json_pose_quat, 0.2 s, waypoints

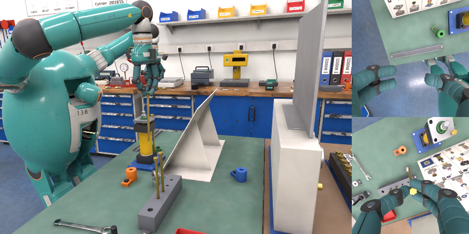R 489 -130 329, -1 2 -100, 32 95 1, 0, tips 0 -9 145, 12 7 146, -12 10 147. L 331 277 305, 0 0 -100, -25 -97 0, 41, tips 0 30 129, 12 -28 130, -12 -28 130. Base. Camera 850 -850 457, -33 91 -26, 94 33 -4
{"right": {"position": [0.489, -0.130, 0.329], "rotation": [0.004, -0.162, -0.987, -0.007], "gripper": 0.000, "thumb": [0.000, -0.009, 0.145], "index": [0.012, 0.007, 0.146], "middle": [-0.012, 0.010, 0.147]}, "left": {"position": [0.331, 0.277, 0.305], "rotation": [0.000, -0.992, 0.126, 0.002], "gripper": 0.041, "thumb": [0.000, 0.030, 0.129], "index": [0.012, -0.028, 0.130], "middle": [-0.012, -0.028, 0.130]}, "base": [0.000, 0.000, 0.000]}

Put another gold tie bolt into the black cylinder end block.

{"right": {"position": [0.461, -0.105, 0.361], "rotation": [0.008, -0.006, -1.000, -0.009], "thumb": [0.000, 0.001, 0.140], "index": [0.012, 0.001, 0.143], "middle": [-0.012, 0.000, 0.143]}, "left": {"rotation": [0.000, -0.992, 0.126, 0.001], "middle": [-0.012, -0.029, 0.130]}}
